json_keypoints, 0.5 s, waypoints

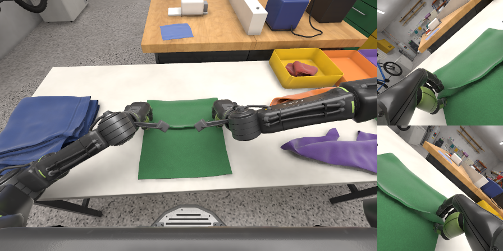R 452 -105 28, 20 1 -98, 98 9 20, 21, tips 15 29 124, 21 65 125, 4 66 125, -13 62 121, -28 65 110. L 441 149 30, 20 0 -98, -98 1 -20, 20, tips 15 -29 124, 21 -65 125, 4 -64 125, -13 -63 122, -28 -64 110. Base. Head 0 55. Camera 94 0 508, 57 0 -82, 0 -100 0
{"right": {"points": [428.3, -106.8, 145.4, 432.2, -107.2, 23.7, 472.5, -103.2, 32.0], "thumb": [14.7, 29.0, 124.3], "index": [21.1, 65.2, 125.1], "middle": [4.4, 65.5, 125.5], "ring": [-12.6, 62.3, 121.2], "little": [-28.3, 65.4, 109.6]}, "left": {"points": [417.0, 148.8, 147.2, 421.1, 148.9, 25.6, 460.8, 148.6, 33.7], "thumb": [15.0, -29.3, 124.2], "index": [21.2, -65.2, 125.1], "middle": [4.0, -64.4, 125.1], "ring": [-12.7, -62.8, 121.8], "little": [-28.1, -64.2, 109.6]}, "base": [0.0, 0.0, 0.000], "head": [-0.001, 0.960]}

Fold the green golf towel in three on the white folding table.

{"right": {"points": [431.6, -106.8, 146.8, 412.8, -108.8, 24.1, 476.1, -102.7, 31.0], "thumb": [14.9, 17.1, 124.3], "index": [21.0, 76.0, 125.3], "middle": [4.3, 76.6, 125.3], "ring": [-12.6, 76.4, 121.4], "little": [-27.7, 79.0, 109.3]}, "left": {"points": [420.5, 150.8, 149.4, 401.8, 151.1, 26.7, 465.0, 150.2, 33.5], "thumb": [15.0, -17.3, 124.2], "index": [21.2, -76.0, 125.7], "middle": [3.9, -76.0, 125.1], "ring": [-12.7, -76.9, 121.8], "little": [-27.1, -78.9, 109.7]}}
